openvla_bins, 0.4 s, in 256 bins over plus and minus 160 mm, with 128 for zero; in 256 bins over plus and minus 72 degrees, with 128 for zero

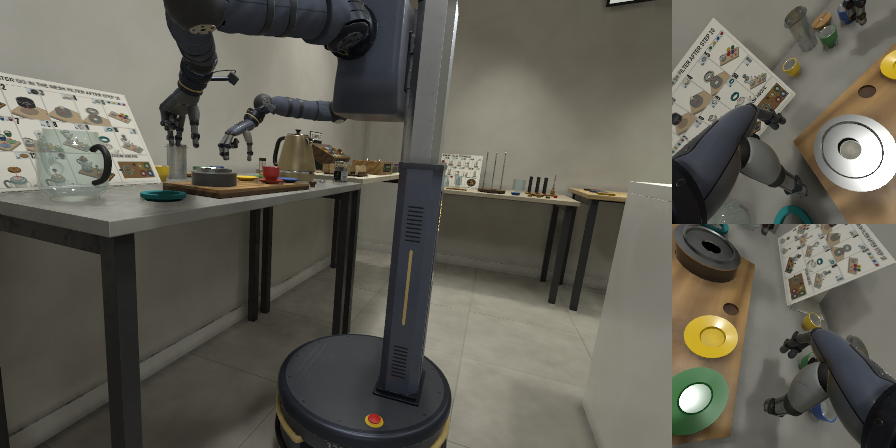R -348 -238 1309, -6 98 18, -77 7 -64, 72, tips 15 3 125, 24 90 125, 6 90 125, -10 40 66, -21 40 59. L -396 -215 967, -7 98 19, 77 17 -62, 93, tips 15 7 125, 24 -101 126, 7 -100 125, -10 -40 66, -21 -39 60. Base. Camera 931, 7 -98 -19

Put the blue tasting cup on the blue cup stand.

79 119 176 128 133 129 198 128 127 128 128 130 128 128 129 128 128 128 128 128 128 128 128 128 128 128 128 128 246 128 128 128 128 128 128 128 128 128 128 128 128 128 128 128 128 128 128
